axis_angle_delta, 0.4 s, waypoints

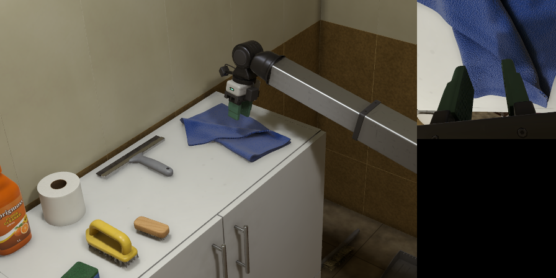R 695 -714 94, 18 10 -98, -75 -63 -20, 34. Camera 861 1042 1165, -3 -84 -55, -100 8 -6

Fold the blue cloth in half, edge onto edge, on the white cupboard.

position: 12.7 -1.0 -1.5; rotation: -0.41 0.66 0.63 11.3
